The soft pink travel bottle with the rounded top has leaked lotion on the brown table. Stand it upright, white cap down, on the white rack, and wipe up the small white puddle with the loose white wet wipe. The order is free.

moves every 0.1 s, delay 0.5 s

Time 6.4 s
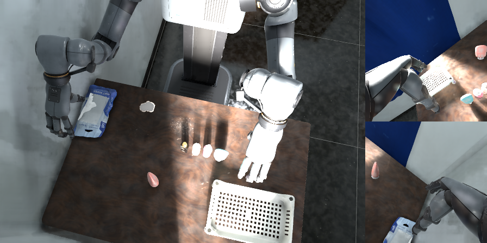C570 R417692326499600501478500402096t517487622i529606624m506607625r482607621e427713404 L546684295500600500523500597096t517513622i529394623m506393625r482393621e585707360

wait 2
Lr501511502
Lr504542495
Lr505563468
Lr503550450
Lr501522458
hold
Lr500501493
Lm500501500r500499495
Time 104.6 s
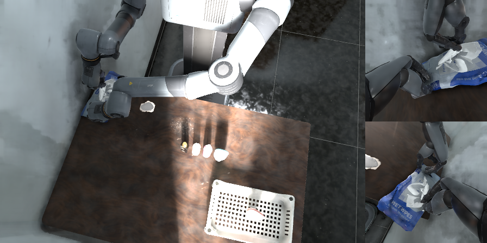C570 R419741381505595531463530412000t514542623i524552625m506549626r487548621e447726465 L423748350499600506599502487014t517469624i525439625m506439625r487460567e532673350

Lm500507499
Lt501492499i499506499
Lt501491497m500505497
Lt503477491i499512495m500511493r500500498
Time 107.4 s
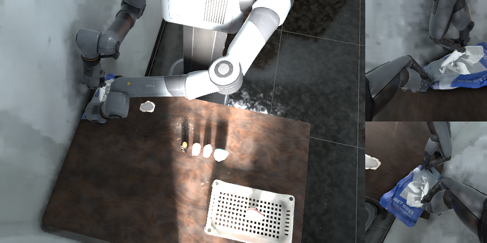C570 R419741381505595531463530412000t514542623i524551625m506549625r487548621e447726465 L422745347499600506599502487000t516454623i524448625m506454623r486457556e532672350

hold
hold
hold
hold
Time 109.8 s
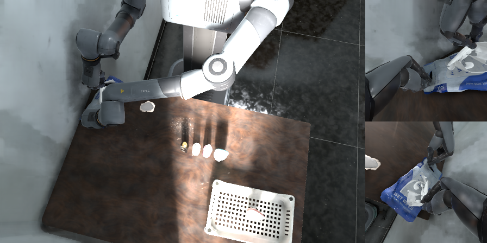C570 R419741381505595530463530412000t514542623i524552625m506549626r487548621e447726465 L420744341499600507599502487000t516454622i524448625m506454624r486457556e527674354

L499499490
L497500495
L497500494
hold
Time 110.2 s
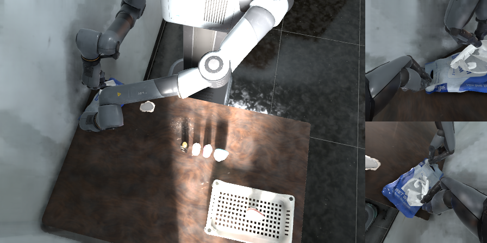C570 R419741381505595530463530412000t514542623i524552625m506549626r487548621e447726465 L418744338499600507599502487000t516454622i524448625m506454624r486457556e524674357

Lt500504501i500500499m500494501r500501503
Lt500505501r500502506
Li500501500m500494502r500502507
Lt500497497i500505498m500499500r500500502
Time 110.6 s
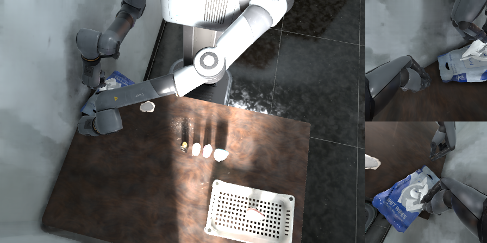C570 R419741381505595531463530412000t514542623i524552625m506549626r487548621e447726465 L417744334499600507599502487000t516454622i524448625m506454624r486457556e519674361

Lt499500499i500503499m500498501r500499498
Li500503499r500499498
hold
Lt500500499
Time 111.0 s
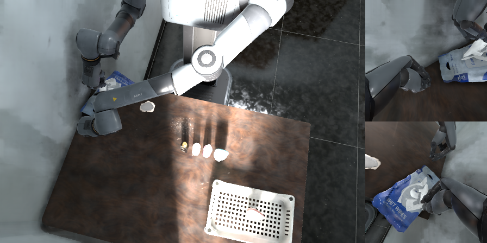C570 R419741381505595531463530412000t514542623i524552625m506549626r487548621e447726465 L417744334499600506599502487000t517456623i524445626m506451624r487459562e519674362

hold
hold
Li500502499
Lm500497501
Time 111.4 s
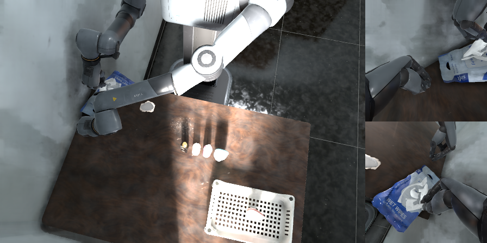C570 R419741381505595531463530412000t514542623i524552625m506549626r487548621e447726465 L417744334499600506599502487000t517456622i524446626m506451623r487458560e519674362

hold
Lm500498501
R500498498 L501499498500499501500t501500500i500501500r500501501
R498493492497500502500 L504497494502495504500t500504500i500497500m500496501r500501502e516496483
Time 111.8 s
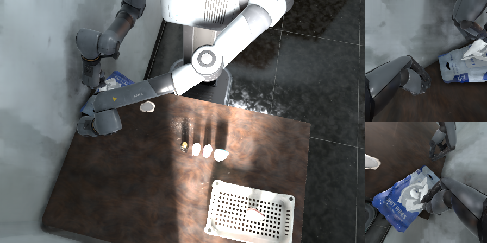C570 R419741381505595531463530412000t514542623i524552625m506549626r487548621e447726465 L417744334499600506599502487000t517457621i524446626m506451624r487458560e519674362

R497488486494500504500 L507496490503491507500t500511501i501490501m500490501r500501505
R497486483492499504500 L510494487504489509500t500513501i501489501m500489501r500501505
R496485481492499504500 L511493487506488510500i501493500m500492500r500500504
R494484481492500505500 L512493487506487510500t500504501i500498499
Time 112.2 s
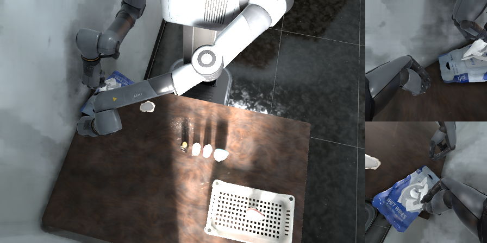C570 R419741381505595531463530412000t514542623i524552625m506549626r487548621e447726465 L417744334499600506599502487000t517457621i524446625m506449625r487458560e519674362

R494484481491499505500 L511494487505486510500m500499499
R495486482491499505500 L511494486505486511500t500499501i500501500
R495487482492500504500 L511494487505488510500i500501500m500501500
R495490481495500503500 L510495490505490509500
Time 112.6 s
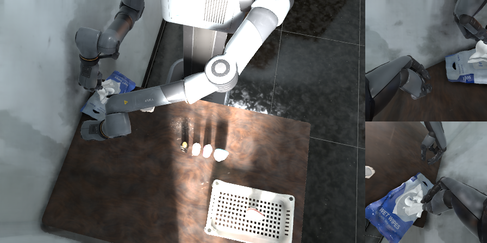C570 R418736375500598522463520410000t513542623i524552625m506549626r487548621e446726462 L420742329487599510599513501014t517468622i525437626m506438626r487460566e529673353

R495492481496499503500 L507497493504492507500e519516498
R495494483497499502500 L503498496503495504500t500499500i500501499e510511500
R495495484497500501500
R494495484497500501500 L500500500
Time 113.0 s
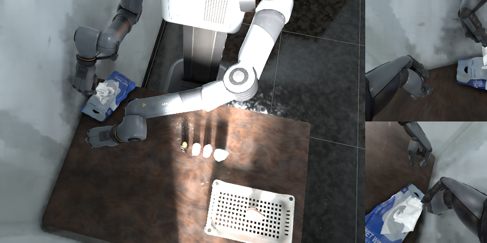C570 R415730366493599509462506408000t513542623i524552625m506549626r487548621e444727458 L424739323469594513593527523017t517470623i525437625m506437625r487460567e542672345

R495495484497500502500
R495495484498500502500
R495495485498499502500
R496497487497499502500
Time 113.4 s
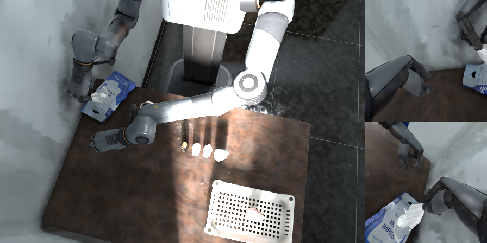C570 R413726358490599504463500407000t513542623i524552625m506549626r487548621e441727452 L427738321460591515588533534015t517469623i525438625m506437625r487460567e550676343

R498500493
R501507504 L500500501
R504512513 L498500502499500499500
R505513517 L492500507498501496500
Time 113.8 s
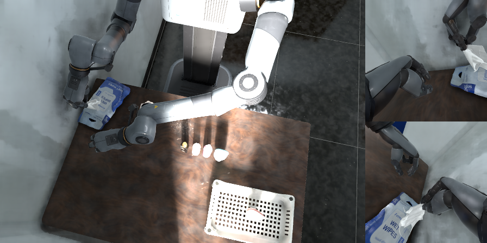C570 R410724350488599501463496407000t513542623i524552625m506549626r487548621e438727446 L427738321460591515588533534015t517469623i525438624m506437625r487460567e550676343

R505513517 L485500512498501493500
R504514515 L481500515497501491500
R503512512 L480501516497501490500
R502506507 L479501516497502490500
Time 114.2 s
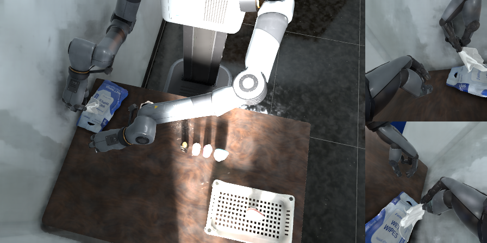C570 R410726349486599498464493407000t513542623i524551625m506549626r487548621e438727446 L426738321461591514588533534015t517469623i525438624m506437625r487460567e550676343

L479500516497502490500
L482500514497501491500
L486501512497501493500
L492500506
